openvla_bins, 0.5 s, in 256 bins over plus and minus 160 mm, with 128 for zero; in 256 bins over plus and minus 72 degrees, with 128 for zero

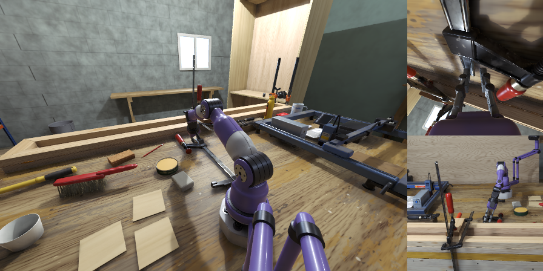R -49 28 891, 6 54 84, -84 48 -25, 19. Camera 438, 0 -90 -43

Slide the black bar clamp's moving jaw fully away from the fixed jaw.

132 121 117 128 128 128 55
